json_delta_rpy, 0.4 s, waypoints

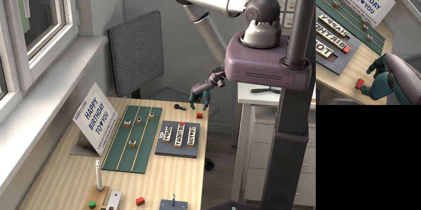R 282 -179 53, 0 0 -100, 99 15 0, 18, tips 15 24 124, 15 71 126, 6 44 74, -10 41 66, -21 40 59. Base. Camera 11 1352 986, 25 -82 -51, -96 -29 0

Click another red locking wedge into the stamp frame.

{"arm": {"position": {"x": -4.9, "y": -6.7, "z": -33.8}, "rotation": {"roll": 0.0, "pitch": 0.1, "yaw": 0.1}, "grip": 0.18, "thumb": {"thumb_x": -0.8, "thumb_y": -0.2, "thumb_z": 0.0}, "index": {"index_x": -0.1, "index_y": -0.3, "index_z": -0.1}, "middle": {"middle_x": -0.1, "middle_y": -0.7, "middle_z": -0.2}, "ring": {"ring_x": 0.0, "ring_y": -0.3, "ring_z": -0.5}, "little": {"little_x": 0.2, "little_y": 0.0, "little_z": 0.0}}, "base": {"forward": -0.1, "left": 0.2, "turn_left": 0.0}}
